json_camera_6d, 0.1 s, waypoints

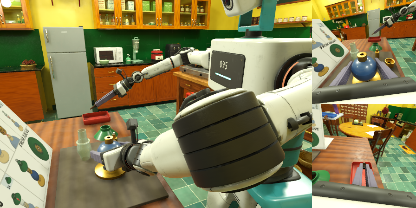R -314 -1 1107, -82 57 -1, -22 -30 93, 11. L -164 154 686, -57 10 82, 79 -20 58, 85. Base. Camera 435, -1 -95 -31
{"right": {"position": [-0.314, -0.001, 1.107], "rotation": [-0.524, -0.766, -0.372, -0.221, -0.300, 0.928], "gripper": 0.011}, "left": {"position": [-0.164, 0.154, 0.686], "rotation": [-0.220, -0.975, -0.035, 0.793, -0.200, 0.575], "gripper": 0.085}, "base": [0.000, 0.000, 0.000]}

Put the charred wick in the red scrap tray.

{"right": {"position": [-0.313, 0.036, 1.118], "rotation": [-0.534, -0.757, -0.378, -0.225, -0.303, 0.926], "gripper": 0.006}, "left": {"position": [-0.164, 0.154, 0.687], "rotation": [-0.214, -0.976, -0.029, 0.799, -0.192, 0.570], "gripper": 0.076}, "base": [0.000, 0.000, 0.000]}
